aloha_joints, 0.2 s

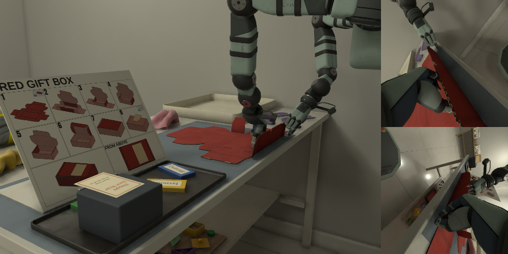R joints 97 35 2 123 -39 22 -146, 348 -177 800, 44 -6 -90, 8 100 -3, 1, tips 13 29 105, 13 49 105, 6 37 62, -8 34 55. L joints 99 7 17 102 -19 5 -95, 396 31 795, 8 0 -100, -5 100 -1, 30, tips 12 -9 104, 13 -67 105, 5 -36 62, -9 -34 55. Torso joints 786. Base. Camera -48 1101 1123, 54 -81 -23, -83 -56 1
[1.734, 0.128, 0.305, 1.783, -0.334, 0.084, -1.653, 0.37, 0.012, -0.009, 0.104, 0.013, -0.067, 0.105, 0.005, -0.036, 0.062, -0.009, -0.034, 0.055, 1.700, 0.604, 0.039, 2.142, -0.689, 0.390, -2.545, 0.01, 0.013, 0.029, 0.105, 0.013, 0.049, 0.105, 0.006, 0.037, 0.062, -0.008, 0.034, 0.055, 0.786, 0.000, 0.000, 0.000]

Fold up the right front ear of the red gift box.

[1.687, 0.128, 0.298, 1.742, -0.342, 0.072, -1.666, 0.19, 0.016, -0.016, 0.104, 0.014, -0.070, 0.106, 0.005, -0.036, 0.062, -0.009, -0.034, 0.055, 1.708, 0.601, 0.038, 2.139, -0.682, 0.385, -2.532, 0.00, 0.012, 0.029, 0.105, 0.013, 0.049, 0.105, 0.006, 0.037, 0.062, -0.008, 0.034, 0.055, 0.785, 0.000, 0.000, 0.000]
